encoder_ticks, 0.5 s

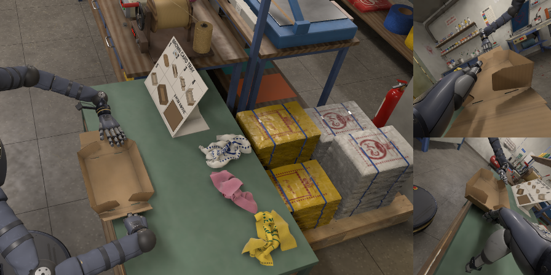R joints 42 59 -48 79 114 -76 -85, 491 -322 904, -1 14 -99, 2 99 14, 96, tips 15 -13 123, 21 106 124, 4 106 125, -12 107 122, -28 105 102. L joints 46 46 -66 69 143 -62 -90, 512 165 872, -11 -56 -82, -21 82 -53, 28, tips 55 -104 74, 27 -141 101, 4 -154 102, -18 -145 98, -40 -124 85. Torso joints 750. Base. Camera 313 -1116 2270, 33 62 -72, 93 -36 11
2521,2721,1499,2947,3340,1178,1085,96,15,-13,123,21,106,124,4,106,125,-12,107,122,-28,105,102,2566,2568,1293,2831,3675,1339,1022,28,55,-104,74,27,-141,101,4,-154,102,-18,-145,98,-40,-124,85,750,0,0,2048

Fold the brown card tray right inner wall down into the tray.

2522,2720,1499,2945,3340,1178,1085,96,15,-12,123,21,107,123,4,107,126,-12,106,122,-28,105,102,2542,2576,1287,2874,3661,1377,1030,28,56,-104,74,27,-143,97,4,-154,102,-18,-145,98,-40,-123,84,751,0,0,2048
